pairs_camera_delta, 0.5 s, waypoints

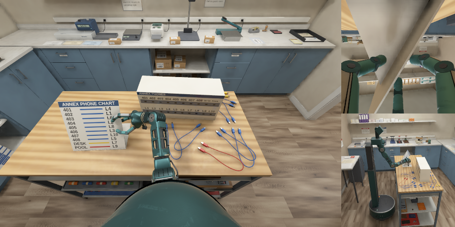R -287 57 718, -96 25 9, 0 35 -94, 51, tips 0 -34 153, 29 17 152, -30 17 153. Base. Head 0 50. Camera 731, 0 -64 -77

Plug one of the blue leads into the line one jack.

position x=+158 y=-26 z=+10 rotation rx=-1.5 ry=+12.3 rz=+6.5 grip=+1 thumb thumb_x=+0 thumb_y=+0 thumb_z=+0 index index_x=+1 index_y=+0 index_z=+1 middle middle_x=+0 middle_y=+0 middle_z=+0 | base forward=+0 left=+0 turn_left=+0.0
